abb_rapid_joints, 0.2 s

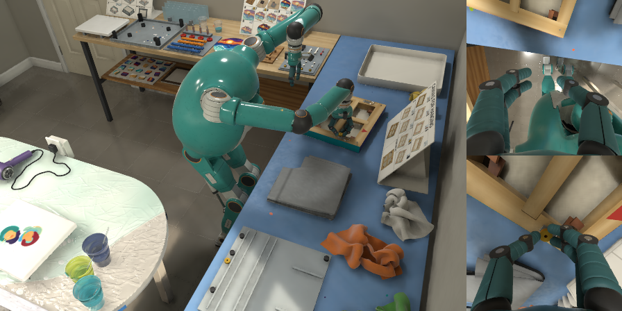R joints 106 23 -70 72 -98 93 -136, 532 51 864, 3 -4 -100, 90 45 1, 12, tips 0 -14 144, 12 13 146, -12 16 146. L joints 122 71 -57 136 -56 97 7, 293 137 1052, 0 1 -100, -1 -100 -1, 40, tips 0 29 146, 12 -28 147, -12 -28 147. Torso joints 415. Base. Camera 627 -1414 2027, -29 68 -67, 94 34 -7
T_ROB_R: MoveAbsJ [106.3,23.2,-70.0,71.7,-98.1,93.1,-136.1], vmax, fine, tool0;
T_ROB_R: g_MoveTo 11.7;
T_ROB_R: Set_thumb [0.0,-14.3,144.4];
T_ROB_R: Set_index [11.5,13.1,145.7];
T_ROB_R: Set_middle [-11.5,16.0,145.7];
T_ROB_L: MoveAbsJ [121.9,70.8,-57.2,136.2,-56.3,96.7,7.2], vmax, fine, tool0;
T_ROB_L: g_MoveTo 39.9;
T_ROB_L: Set_thumb [0.0,29.1,145.7];
T_ROB_L: Set_index [11.5,-27.9,146.6];
T_ROB_L: Set_middle [-11.5,-27.9,146.6];
Set_torso [414.9];
Set_base [0.0,0.0,0.0];

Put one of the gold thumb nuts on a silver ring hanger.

T_ROB_R: MoveAbsJ [106.2,23.2,-70.1,71.7,-98.2,92.9,-136.1], vmax, fine, tool0;
T_ROB_R: g_MoveTo 0.0;
T_ROB_R: Set_thumb [0.0,-6.5,141.4];
T_ROB_R: Set_index [11.5,9.0,144.3];
T_ROB_R: Set_middle [-11.5,7.9,143.0];
T_ROB_L: g_MoveTo 40.4;
T_ROB_L: Set_thumb [0.0,29.0,145.7];
T_ROB_L: Set_index [11.5,-27.6,147.0];
T_ROB_L: Set_middle [-11.5,-27.6,147.0];
Set_base [0.0,-0.1,0.0];
